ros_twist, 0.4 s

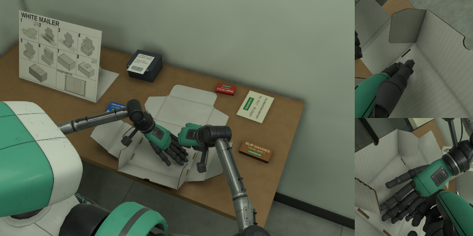R 507 -105 91, 37 2 -93, -6 100 -1, 2, tips 18 33 106, 19 56 107, 7 44 68, -9 40 60, -22 40 54. L 479 25 15, 5 23 -97, -9 97 23, 29, tips 56 -104 74, 27 -143 97, 4 -153 103, -17 -145 97, -40 -123 85. Base. Camera -137 -429 1094, 56 33 -76, 44 -90 -6

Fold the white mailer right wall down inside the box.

right_twist: {linear: {x: 0.211, y: 0.029, z: -0.005}, angular: {x: 0.00, y: 0.00, z: 0.00}}
right_gripper: {position: 0.017}
right_thumb: {thumb_x: -0.002, thumb_y: -0.013, thumb_z: -0.002}
right_index: {index_x: -0.002, index_y: 0.017, index_z: -0.001}
right_middle: {middle_x: 0.000, middle_y: 0.000, middle_z: 0.009}
right_ring: {ring_x: 0.000, ring_y: -0.003, ring_z: 0.008}
right_little: {little_x: 0.000, little_y: 0.000, little_z: 0.005}
left_twist: {linear: {x: 0.000, y: 0.000, z: 0.000}, angular: {x: 0.00, y: 0.00, z: 0.00}}
left_gripper: {position: 0.015}
left_thumb: {thumb_x: 0.000, thumb_y: 0.000, thumb_z: 0.000}
left_index: {index_x: 0.000, index_y: 0.000, index_z: 0.000}
left_middle: {middle_x: 0.000, middle_y: 0.000, middle_z: 0.000}
left_ring: {ring_x: 0.000, ring_y: 0.000, ring_z: 0.000}
left_little: {little_x: 0.000, little_y: 0.000, little_z: 0.000}
cmd_vel: {linear: {x: 0.000, y: 0.000}, angular: {z: 0.000}}
